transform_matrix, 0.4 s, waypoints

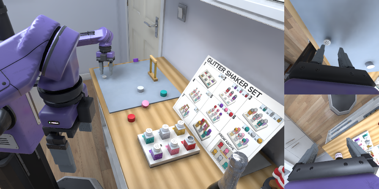R 334 -260 323, 0 0 -100, 0 100 0, 94. L 192 493 55, 0 -20 -98, 100 -6 1, 45. Base. Camera 490 -527 654, -7 81 -59, 100 9 1
right matrix: -1.000 -0.001 0.000 0.334 -0.001 1.000 0.001 -0.260 0.000 0.001 -1.000 0.323; gripper: 0.094
left matrix: 0.058 0.998 0.000 0.192 0.977 -0.057 -0.204 0.493 -0.203 0.012 -0.979 0.055; gripper: 0.045
base: 0.000 0.000 0.000

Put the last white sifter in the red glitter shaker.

right matrix: -1.000 -0.001 0.000 0.334 -0.001 1.000 0.001 -0.261 0.000 0.001 -1.000 0.323
left matrix: 0.099 0.995 -0.018 0.175 0.974 -0.101 -0.203 0.504 -0.204 0.003 -0.979 0.052
